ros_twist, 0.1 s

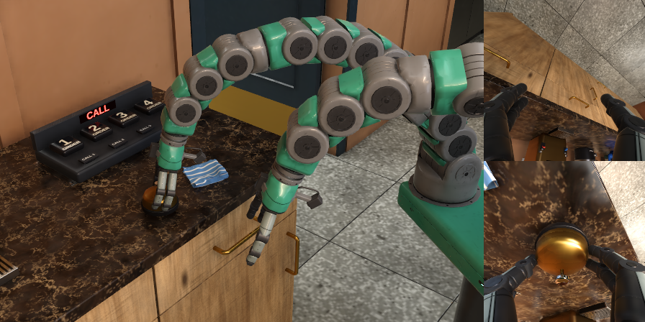R 803 -275 50, 30 -3 -95, 10 99 0, 72, tips 0 -48 145, 12 42 147, -12 38 146. L 679 61 151, 35 -15 -93, 39 92 0, 112, tips 0 65 146, 12 -64 147, -12 -64 147. Camera 991 962 907, -26 -81 -53, -95 31 -1

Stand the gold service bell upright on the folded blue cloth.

right_twist: {linear: {x: -0.110, y: -0.087, z: 0.004}, angular: {x: -0.02, y: 0.06, z: -0.14}}
right_gripper: {position: 0.057}
right_thumb: {thumb_x: 0.000, thumb_y: 0.000, thumb_z: 0.000}
right_index: {index_x: 0.000, index_y: 0.000, index_z: 0.000}
right_middle: {middle_x: 0.000, middle_y: 0.000, middle_z: 0.000}
left_twist: {linear: {x: 0.000, y: 0.001, z: 0.000}, angular: {x: 0.00, y: 0.00, z: 0.00}}
left_gripper: {position: 0.112}
left_thumb: {thumb_x: 0.000, thumb_y: 0.000, thumb_z: 0.000}
left_index: {index_x: 0.000, index_y: 0.000, index_z: 0.000}
left_middle: {middle_x: 0.000, middle_y: 0.000, middle_z: 0.000}
